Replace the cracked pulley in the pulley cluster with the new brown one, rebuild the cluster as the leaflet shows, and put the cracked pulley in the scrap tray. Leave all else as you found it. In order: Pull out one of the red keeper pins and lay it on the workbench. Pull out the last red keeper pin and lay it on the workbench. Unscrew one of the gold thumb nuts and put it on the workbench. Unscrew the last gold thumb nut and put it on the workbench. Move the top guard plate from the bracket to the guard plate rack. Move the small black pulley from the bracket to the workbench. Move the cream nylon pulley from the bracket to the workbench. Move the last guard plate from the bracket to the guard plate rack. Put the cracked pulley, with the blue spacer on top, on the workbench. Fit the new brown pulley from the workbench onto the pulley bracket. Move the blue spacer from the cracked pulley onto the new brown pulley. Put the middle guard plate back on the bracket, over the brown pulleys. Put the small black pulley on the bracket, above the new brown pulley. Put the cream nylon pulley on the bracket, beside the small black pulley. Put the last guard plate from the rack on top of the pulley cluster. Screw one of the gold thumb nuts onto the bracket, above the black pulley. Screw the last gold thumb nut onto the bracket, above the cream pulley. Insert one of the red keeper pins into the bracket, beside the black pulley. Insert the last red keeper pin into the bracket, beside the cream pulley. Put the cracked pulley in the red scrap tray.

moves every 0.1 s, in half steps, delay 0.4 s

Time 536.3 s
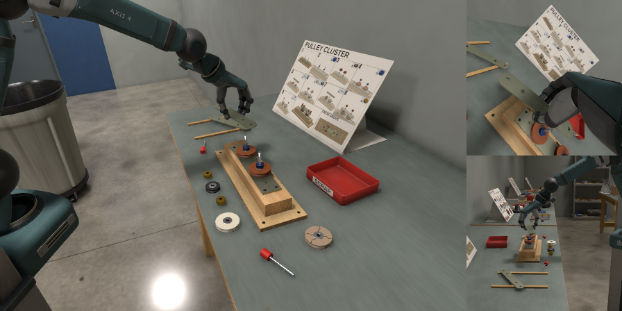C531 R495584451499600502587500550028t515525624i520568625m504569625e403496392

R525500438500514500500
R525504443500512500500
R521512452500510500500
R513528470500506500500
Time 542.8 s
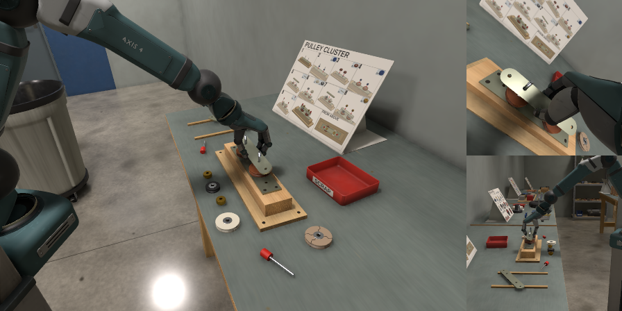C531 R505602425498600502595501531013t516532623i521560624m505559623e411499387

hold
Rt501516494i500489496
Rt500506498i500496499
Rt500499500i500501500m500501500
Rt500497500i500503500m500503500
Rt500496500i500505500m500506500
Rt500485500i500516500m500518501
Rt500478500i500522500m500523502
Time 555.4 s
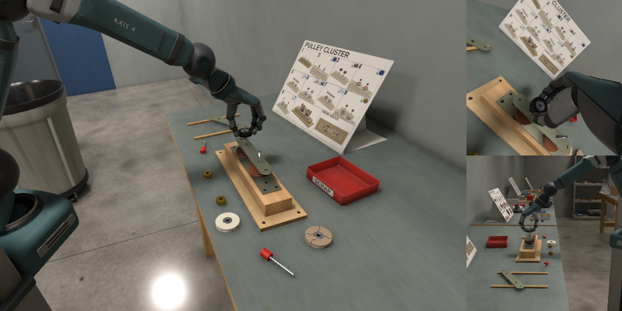C531 R502590437500600500591500542032t516522624i521570626m504568625e406497389

R498510501
R498510501
R498510501
R500510500
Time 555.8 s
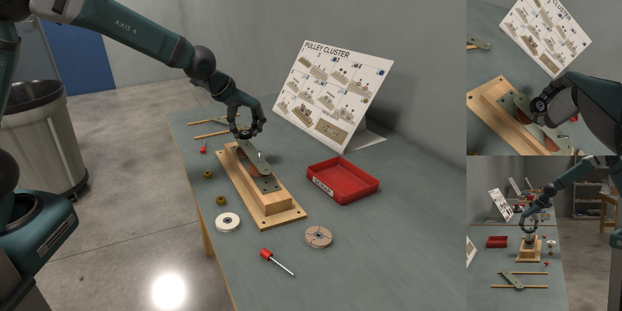C531 R502591437500600500591500542032t517522624i521570626m504568625e406497389

R500500500
hold
Rt500516497m501496499
hold
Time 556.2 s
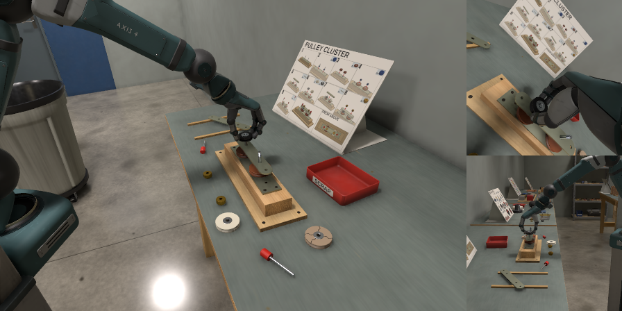C531 R502593437500600500591500542032t516522624i521570625m504568625e407498389

hold
hold
hold
hold
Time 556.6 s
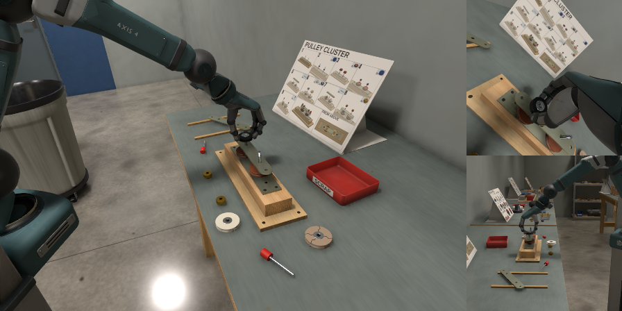C531 R502593437500600500591500542033t516521624i521570625m504568625e407498389

R497502499
hold
R499504498
R500504500
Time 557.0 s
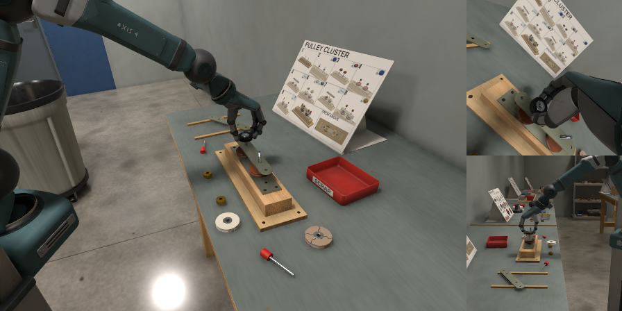C531 R502593437500600500591500542033t515522624i521570625m505568625e407498389

R498506501
R498506501
R499506498
R499506498
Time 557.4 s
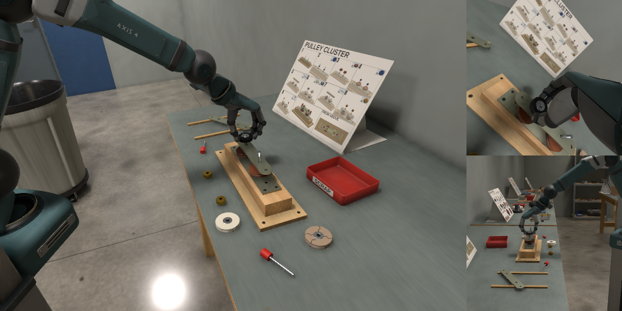C531 R502594437500600500591500542033t515522624i521570625m505569625e407498389

R500506500
R500508500
R500508500
R500506500
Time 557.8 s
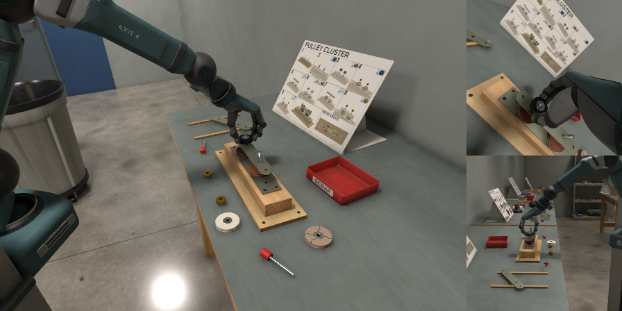C531 R502595437500600500591500542033t515522624i521570625m505569625e408498389

R500504500
R500504500
R500504500t503515497m500494498
R500504500
